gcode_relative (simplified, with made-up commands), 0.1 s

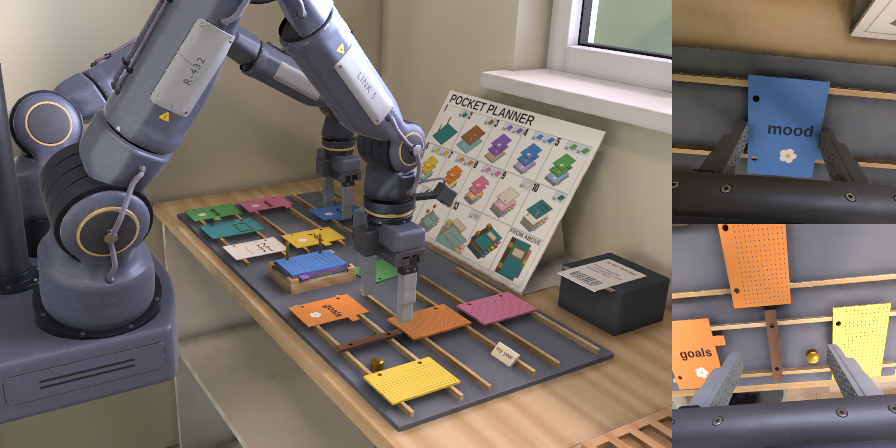R 425 -266 89, 0 0 -100, 1 -100 0, 83. L 635 257 28, -1 0 -100, 1 -100 0, 69. Base. Camera -88 -1059 552, 45 82 -35, 88 -48 1

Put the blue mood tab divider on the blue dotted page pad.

T1 G91 G1 X-1.0 Y-21.3 Z-4.5
T2 G91 G1 X0.0 Y0.2 Z3.1 A0.0 B0.0 C0.0 S61.1
